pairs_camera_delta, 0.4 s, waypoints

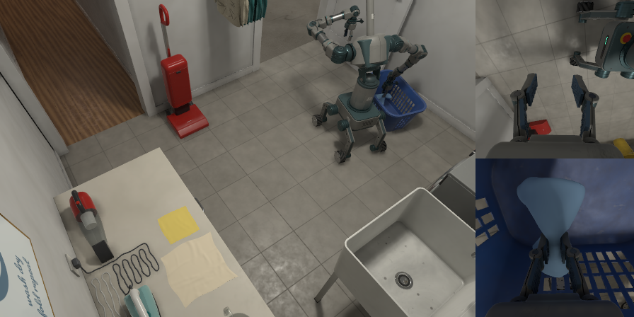R 1358 -592 3143, 0 61 79, 30 76 -58, 15. L 881 -974 2707, 1 60 80, 31 76 -58, 55. Base. Camera 2310, 0 -60 -80

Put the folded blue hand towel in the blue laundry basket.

R: position x=+9 y=+61 z=+42 rotation rx=+0.2 ry=+0.5 rz=+0.3 grip=-7 | L: position x=+0 y=+0 z=+0 rotation rx=-0.1 ry=+0.0 rz=+0.0 | base forward=+0 left=+0 turn_left=+0.0
